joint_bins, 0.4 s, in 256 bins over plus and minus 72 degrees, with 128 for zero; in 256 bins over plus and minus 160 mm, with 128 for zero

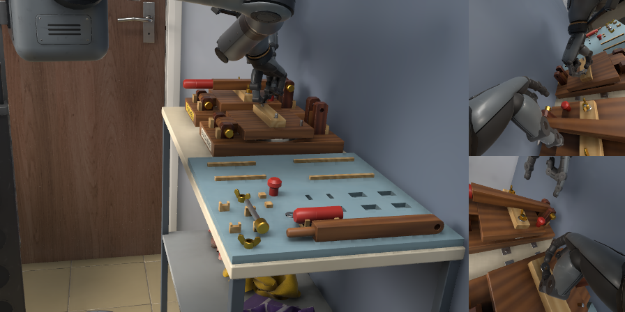R joints 78 41 -95 105 40 -51 76, 568 46 897, -1 -1 -100, 90 44 -1, 6, tips 17 29 108, 25 60 109, 6 44 65, -13 42 58. L joints 56 66 -52 82 120 -56 -54, 652 234 978, 8 -19 -98, -38 90 -21, 56, tips 17 3 124, 28 -95 125, 6 -44 75, -13 -41 66. Torso joints 672. Base. Camera -91 -1167 1246, 41 85 -34, 91 -41 6

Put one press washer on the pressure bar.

128 128 128 128 127 128 129 0 128 128 128 128 128 128 128 128 128 128 128 128 128 128 128 128 128 128 128 148 128 128 128 128 128 128 128 128 128 128 128 128 128 128 128 128
